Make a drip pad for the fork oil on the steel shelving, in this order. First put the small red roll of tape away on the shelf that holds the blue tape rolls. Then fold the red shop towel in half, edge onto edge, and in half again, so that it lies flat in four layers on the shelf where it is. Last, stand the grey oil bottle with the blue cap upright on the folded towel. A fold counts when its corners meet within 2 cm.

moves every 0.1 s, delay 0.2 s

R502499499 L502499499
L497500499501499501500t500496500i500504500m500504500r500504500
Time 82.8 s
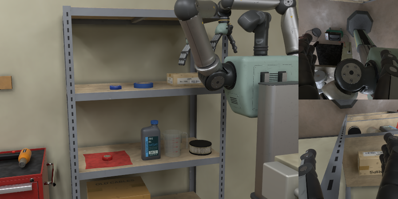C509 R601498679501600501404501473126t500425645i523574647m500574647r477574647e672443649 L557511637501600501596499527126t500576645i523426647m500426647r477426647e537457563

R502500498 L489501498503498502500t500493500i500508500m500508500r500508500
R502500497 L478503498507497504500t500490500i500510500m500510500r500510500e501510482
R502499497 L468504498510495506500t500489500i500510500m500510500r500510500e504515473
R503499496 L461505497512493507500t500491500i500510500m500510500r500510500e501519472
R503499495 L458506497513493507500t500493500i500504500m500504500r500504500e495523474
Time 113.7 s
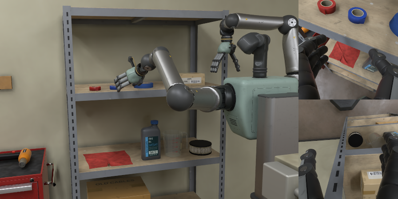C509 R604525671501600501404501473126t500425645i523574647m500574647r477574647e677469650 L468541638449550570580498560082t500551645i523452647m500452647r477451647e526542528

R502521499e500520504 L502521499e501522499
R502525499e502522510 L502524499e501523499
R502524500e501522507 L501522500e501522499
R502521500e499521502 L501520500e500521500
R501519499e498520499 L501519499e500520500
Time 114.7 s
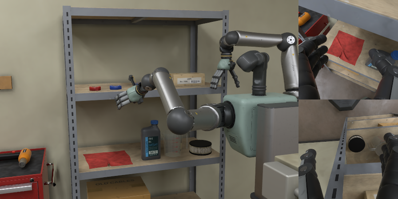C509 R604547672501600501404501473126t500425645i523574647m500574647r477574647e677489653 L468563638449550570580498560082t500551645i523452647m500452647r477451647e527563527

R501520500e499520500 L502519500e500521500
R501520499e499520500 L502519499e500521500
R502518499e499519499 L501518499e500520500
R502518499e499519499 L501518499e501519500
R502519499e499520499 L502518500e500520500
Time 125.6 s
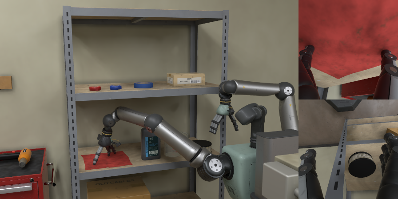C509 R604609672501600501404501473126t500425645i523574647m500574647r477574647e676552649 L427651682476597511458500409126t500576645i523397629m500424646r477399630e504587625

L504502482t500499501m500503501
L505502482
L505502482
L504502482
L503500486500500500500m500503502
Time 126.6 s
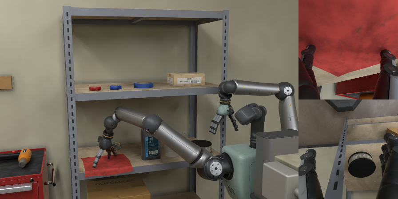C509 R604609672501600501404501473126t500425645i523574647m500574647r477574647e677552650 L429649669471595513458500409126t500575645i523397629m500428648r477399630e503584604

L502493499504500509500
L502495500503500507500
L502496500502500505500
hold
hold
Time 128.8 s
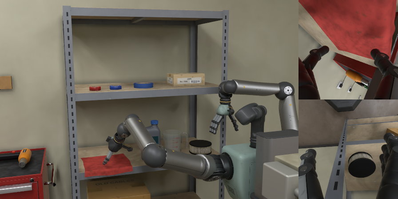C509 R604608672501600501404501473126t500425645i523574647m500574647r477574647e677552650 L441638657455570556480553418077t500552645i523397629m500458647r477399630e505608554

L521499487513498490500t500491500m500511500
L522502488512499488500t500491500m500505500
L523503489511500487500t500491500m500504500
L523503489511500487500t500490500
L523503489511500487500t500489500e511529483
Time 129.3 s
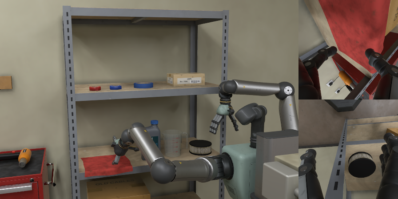C509 R604608671501600501404501473126t500425645i523574647m500574647r477574647e677552650 L451638651464562570496574433053t500541645i523397629m500470647r477399630e513618540

L522505489511500487500t500497500i500501501m500507499r500499499e511532484
L520510491510500488500t500490498i500503503m500518495r500501501
L514520496507500492500t500498500i500501500m500499500r500499499
L509528500504501496500t500497500i500499499r500498498
L504526502i500498498r500498498
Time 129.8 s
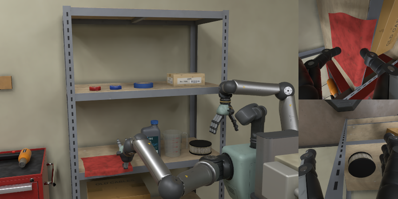C509 R604608671501600501404501473126t500425645i523574647m500574647r477574647e676553650 L462644647476554581513584448031t500530644i523399631m500482644r477399631e520633531

L501520502
L500510501
L501502500r500497497
hold
hold
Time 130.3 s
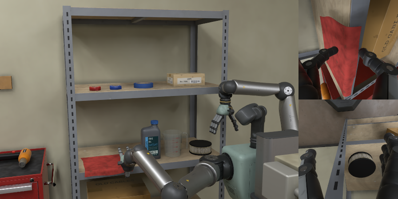C509 R604608671501600501404501473126t500425645i523574647m500574647r477574647e676553650 L463653648478553582514585449040t500530645i523397629m500472647r477399631e521637530

L500506502
L498512505
L497511509
L498506512
L499498509
L500490503
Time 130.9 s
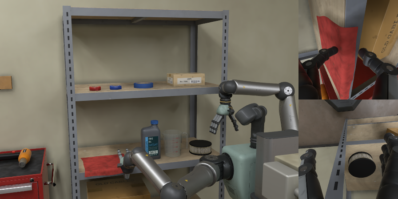C509 R604608671501600501404501473126t500425645i523574647m500574647r477574647e676553650 L461657651478553582514585449040t500530645i523397629m500472647r477399631e519637532

L501486500
L501485499
L502486497
L502489496
L502493497
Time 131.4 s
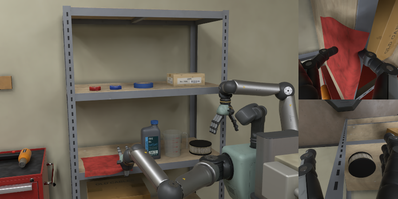C509 R604608671501600501404501473126t500425645i523574647m500574647r477574647e676553650 L461652652478553582514585449040t500530645i523397629m500472647r477399631e517635533

hold
hold
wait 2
Lt500497500m500503500r500498498
Lt500495500m500505500
hold
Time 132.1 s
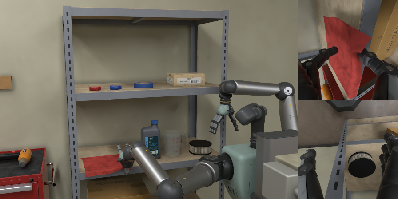C509 R604608672501600501404501473126t500425645i523574647m500574647r477574647e676553650 L461650652478553582514585449040t500530645i523397629m500472647r477399631e517635533

Lt500495500m500505500
Lt500495500m500505500
Lt500495500m500505500
Lt500495500m500505500
Lt500496500m500505500
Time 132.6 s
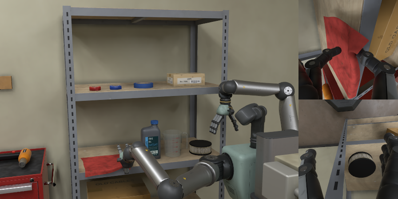C509 R604608672501600501404501473126t500425645i523574647m500574647r477574647e676553650 L461650652478553582514585449026t500523645i523397629m500480647r477400632e517635533

Lt500496500m500505500
Lt500496500m500505500
Lt500501500m500505500
Lt500501500m500505500
Lm500505500
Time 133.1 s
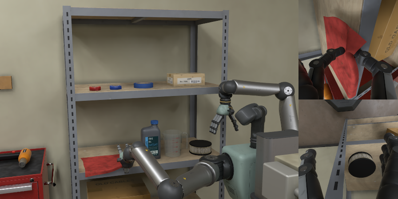C509 R604608671501600501404501473126t500425645i523574647m500574647r477574647e676553650 L461650651478553582514585449014t500519645i523397629m500487647r477400632e517635533

Lm500505500
Lm500505500
Lm500505500
Lm500505500
Lm500505500
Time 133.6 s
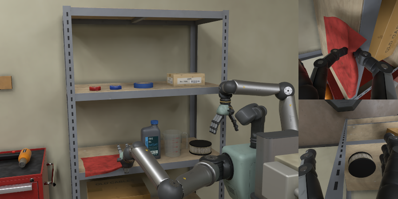C509 R604608671501600501404501473126t500425645i523574647m500574647r477574647e676553650 L461650651478553582514585449007t500519645i523397629m500494647r477400632e517635533

Lt500494498i500502502m500508496r500498498
Lt500493498i500504503m500508496r500500499
Li500505504
Li500504503r500500499
Li500503502
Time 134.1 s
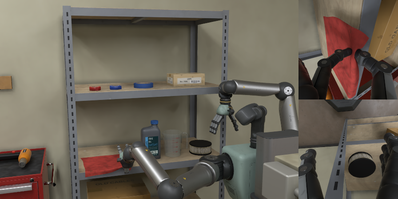C509 R604608671501600501404501473126t500425645i523574647m500574647r477574647e676553650 L461650651478553582514585449000t500518644i523401632m500501645r477403634e517635533

hold
Li500501501r500496497
L501496501500500500500
L500490502
L500485504499500500500
L500483504498501501500t500494498i500501501m500506497
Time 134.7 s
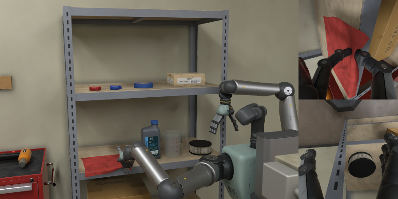C509 R604608671501600501404501473126t500425645i523574647m500574647r477574647e676553650 L461649652478553582514585449000t500517644i523404634m500501645r477402634e517634534

L500482504t500493498i500502501m500507496r500501500e491494508
L500483503499500500500t500492498i500502502m500508496r500501501e491495509
L501488502499500500500t500491497i500502502m500509495r500501501
L501494500t500491497i500503502m500511494r500504503
Lt500490496i500501500m500513493r500502501
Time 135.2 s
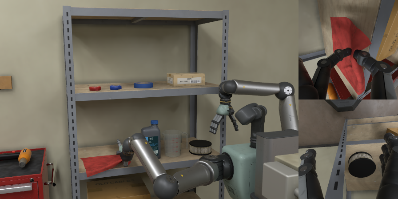C509 R604609672501600501404501473126t500425645i523574647m500574647r477574647e677552650 L461641654478555581513583447000t500517645i523405635m500500645r477402633e512631538

Lt500489496i500501500m500514493r500501501
Lt500488495i500502501m500515491r500503502
Lt500487495i500503502m500516491
Lt500486495i500503502m500517490r500502502
L500496502t500485494i500503502m500518489r500503502
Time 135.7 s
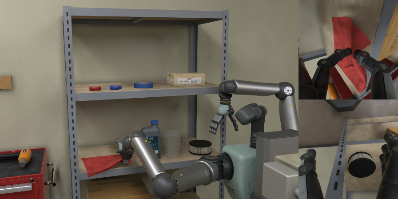C509 R604608672501600501404501473126t500425645i523574647m500574647r477574647e677552650 L461640654478555580513583446000t500517645i523408637m500500645r477406636e512630538

L499489507499501501500m500520488
L497483513497501501500t500484493i500503502m500521487r500502501
L496477518496501501500t500483492m500522486r500502501
L495476521496502502500t500482492i500503502m500523485r500503501
L494477523495502502500m500524485r500504502
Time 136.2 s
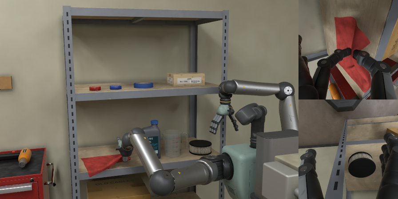C509 R604608671501600501404501473126t500425645i523574647m500574647r477574647e677552650 L459635658479557579512582444000t500516645i523412640m500500645r477410639e506626545

L494482525495502502500t500481491i500502501m500525483r500504502e482478533
L494487528495502502500t500480491i500502501m500526483r500503502e485477533
L493491527495502502500t500479490i500503501m500527482r500503502e486482533
L493494524495502502500m500528481r500503502
L494496522495502502500t500478489i500502501m500528480
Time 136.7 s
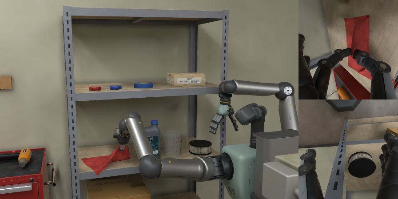C509 R604608672501600501404501473126t500425645i523574647m500574647r477574647e677552650 L455626672480564574507576436000t500516645i523415642m500501645r477415642e497615563

L495495520496502502500t500477489i500502501m500529479r500503501
L497495517497502502500t500476488m500530478
L499497511i500502501m500531477r500502501
Lt500475487i500503501m500532476r500502501
Li500503502
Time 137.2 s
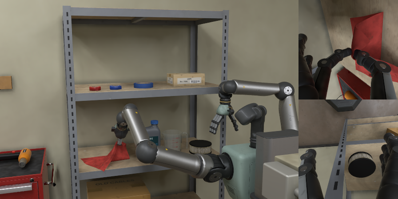C509 R604608672501600501404501473126t500425645i523574647m500574647r477574647e677552650 L452624683481570569502571429000t500516645i523419643m500501645r477419644e496605573

Lr500502501
hold
hold
Li500501500
Lr500501500
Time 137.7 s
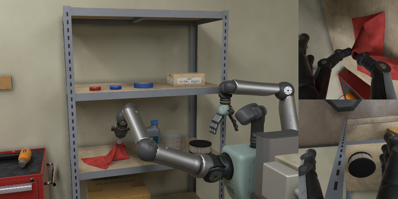C509 R604608671501600501404501473126t500425645i523574647m500574647r477574647e677552650 L452624684481569570502571430000t500516645i523421645m500501645r477421645e496605573

hold
hold
hold
hold
hold
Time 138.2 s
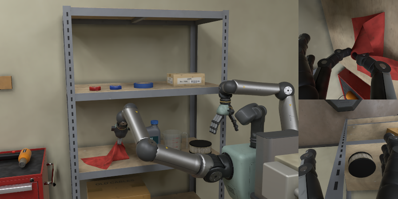C509 R604608672501600501404501473126t500425645i523574647m500574647r477574647e677552650 L452624684481569570502571430000t500515644i523423645m500501645r477423645e496605573

hold
hold
hold
hold
hold
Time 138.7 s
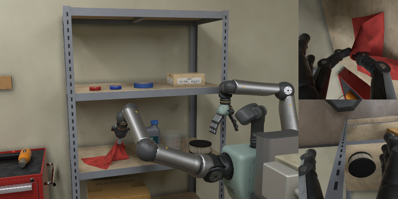C509 R604608672501600501404501473126t500425645i523574647m500574647r477574647e677552650 L452624684481569570502571430000t500515644i523423645m500501645r477423645e496605573

hold
hold
hold
hold
hold
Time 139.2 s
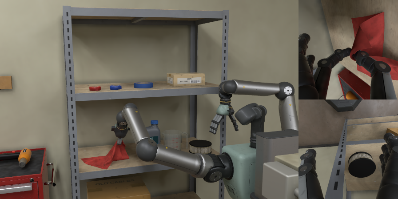C509 R604608672501600501404501473126t500425645i523574647m500574647r477574647e677552650 L452624684481569570502571430000t500515644i523423645m500501645r477423645e496605573

hold
hold
hold
hold
hold
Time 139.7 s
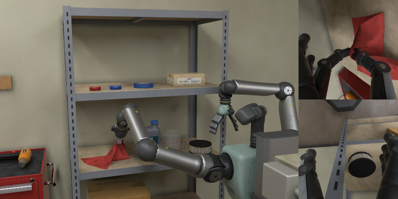C509 R604608671501600501404501473126t500425645i523574647m500574647r477574647e677552650 L452624684481569570502571430000t500515644i523423645m500501645r477423645e496605573

hold
hold
hold
hold
hold
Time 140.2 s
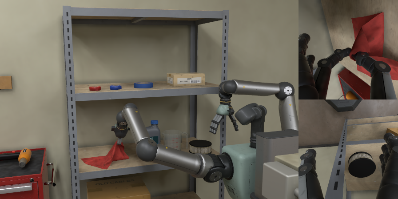C509 R604608672501600501404501473126t500425645i523574647m500574647r477574647e677552650 L452624684481569570502571430000t500514644i523423645m500500645r477423645e496605573

hold
hold
hold
Lm500534474
hold
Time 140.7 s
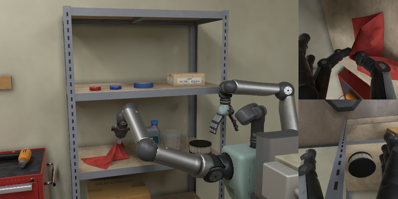C509 R604608672501600501404501473126t500425645i523574647m500574647r477574647e677552650 L452624684481569570502571430000t500513643i523423645m500499646r477423645e496605573

hold
hold
hold
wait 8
L503504497499500500500
L505510495498501500500
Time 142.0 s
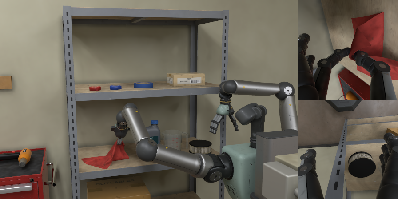C509 R604608672501600501404501473126t500425645i523574647m500574647r477574647e677552650 L452624684481569570502571430000t500513643i523423645m500499646r477423645e496605573

L505516497496502500500
L503518502495502500500
L499518509494502500500
L497515514493502500500
L497512514494502500500
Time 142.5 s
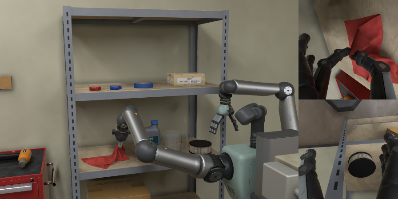C509 R604608671501600501404501473126t500425645i523574647m500574647r477574647e677552650 L453632684483574565500566425000t500513643i523423645m500499646r477423645e495605576

L498509511496502500500
L499504506498501500500
hold
hold
hold
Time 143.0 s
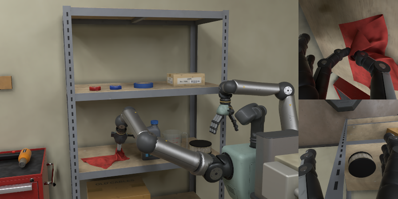C509 R604608672501600501404501473126t500425645i523574647m500574647r477574647e677552650 L451638690485579559498559420000t500513643i523423645m500499646r477423645e496599583

hold
L499503505498501500500
L497508511496501500500
L495512516494502500500
L494513519493502500500
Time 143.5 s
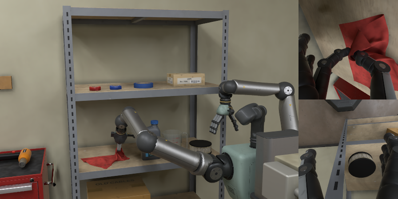C509 R604608671501600501404501473126t500425645i523574647m500574647r477574647e677552650 L451638691485580559497559419000t500513643i523423645m500499646r477423645e496598584

L495514518493502500500
L496513515494502500500m500535473
L497512511495502500500
L498510509496502501500t500479489
L499505505
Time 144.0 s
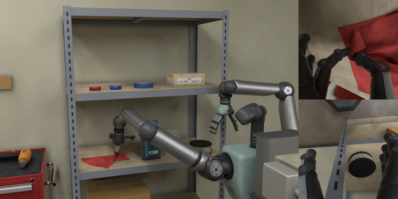C509 R604608672501600501404501473126t500425645i523574647m500574647r477574647e677552650 L447647701488587548494547412000t500512643i523423645m500499646r477423645e499590604

L501500501500500500500
hold
hold
hold
hold
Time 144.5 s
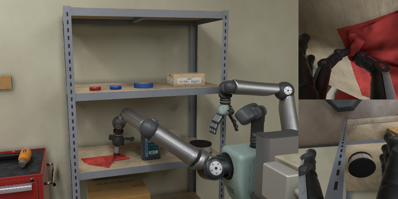C509 R604608671501600501404501473126t500425645i523574647m500574647r477574647e677552650 L447649703488588545493545411000t500512643i523423645m500499646r477423645e499590606

hold
hold
hold
hold
hold
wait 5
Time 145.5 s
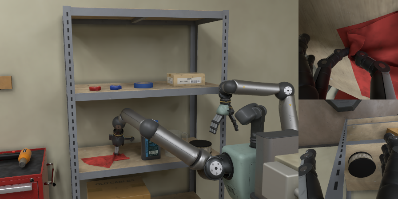C509 R604608672501600501404501473126t500425645i523574647m500574647r477574647e677552650 L447649703488588545493545411000t500511643i523423645m500499647r477423645e499590606

hold
hold
hold
hold
hold
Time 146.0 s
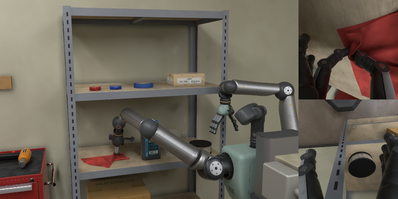C509 R604608672501600501404501473126t500425645i523574647m500574647r477574647e677552650 L447649703488588545493545411000t500511643i523423645m500499647r477423645e499590606

hold
hold
hold
hold
hold
